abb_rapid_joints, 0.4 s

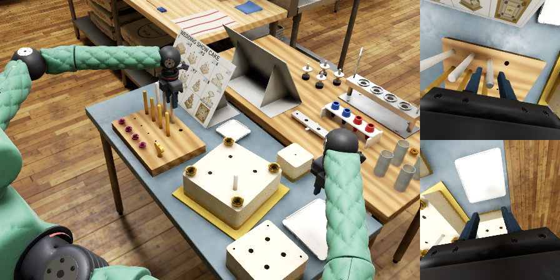R joints 113 76 -104 101 -84 96 -135, 701 -587 232, 1 0 -100, -35 -94 -1, 49. L joints 97 33 -97 83 96 -87 29, 903 142 147, 0 0 -100, -35 -94 0, 36. Torso joints 539. Base. Camera -151 -743 1151, 63 41 -66, 56 -83 1
T_ROB_R: MoveAbsJ [112.7,76.4,-103.8,101.5,-83.5,96.0,-134.7], vmax, fine, tool0;
T_ROB_R: g_MoveTo 49.5;
T_ROB_L: MoveAbsJ [96.7,32.6,-96.7,82.9,95.6,-87.2,29.4], vmax, fine, tool0;
T_ROB_L: g_MoveTo 35.8;
Set_torso [539.1];
Set_base [0.0,0.0,0.0];

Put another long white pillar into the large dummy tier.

T_ROB_L: MoveAbsJ [96.8,32.5,-96.7,82.8,95.7,-87.3,29.4], vmax, fine, tool0;
T_ROB_L: g_MoveTo 1.4;
